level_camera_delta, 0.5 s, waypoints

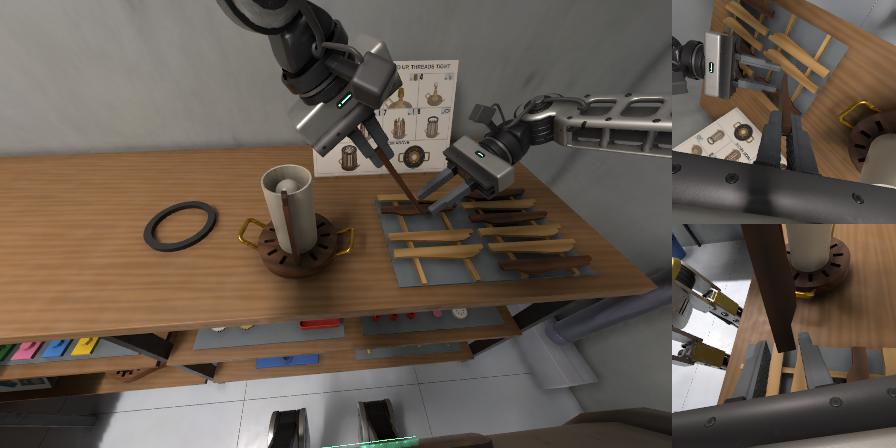R 177 289 321, -75 61 -26, -33 0 94, 31. L 61 168 283, 57 80 21, -75 60 -25, 7. Base. Head -5 48. Camera 428, 0 74 67, 100 0 0

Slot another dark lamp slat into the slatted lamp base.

R515484512509479502500 L494489501491511535493 B500500500
